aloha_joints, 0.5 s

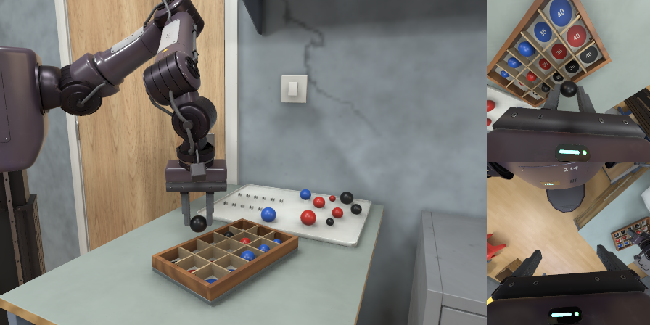R joints 158 11 -119 84 80 115 -42, 308 15 470, 0 0 -100, 0 100 0, 110. L joints -33 131 13 105 -68 29 -77, 403 419 86, -20 8 -98, -36 -93 0, 32. Torso joints 736. Base. Camera 1013 221 336, -88 43 -21, 44 90 1
[-0.570, 2.294, 0.223, 1.827, -1.189, 0.513, -1.346, 0.29, 2.756, 0.189, -2.073, 1.458, 1.396, 2.004, -0.739, 1.00, 0.736, 0.000, 0.000, 0.000]

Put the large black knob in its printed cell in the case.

[-0.662, 2.324, 0.279, 1.792, -1.148, 0.509, -1.306, 0.00, 2.757, 0.189, -2.073, 1.458, 1.396, 2.003, -0.738, 1.00, 0.736, 0.000, 0.000, 0.000]
